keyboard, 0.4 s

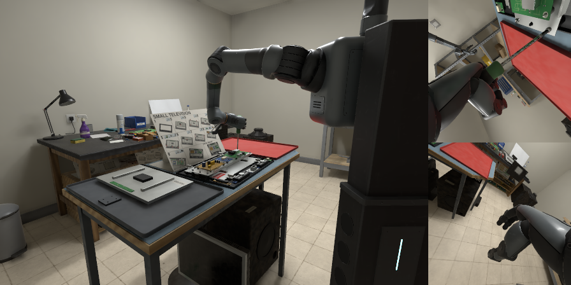R 984 186 1140, 0 100 0, -53 0 85, 63, tips 16 7 123, 27 86 125, 6 86 125, -16 86 121. L 162 194 1339, 37 15 92, -90 -19 40, 0, tips 23 -35 95, 24 -40 69, 6 -38 65, -13 -37 59. Base. Camera 370, 0 22 98, 100 1 0

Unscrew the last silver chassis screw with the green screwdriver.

R> x1 L> a19 w6 q17
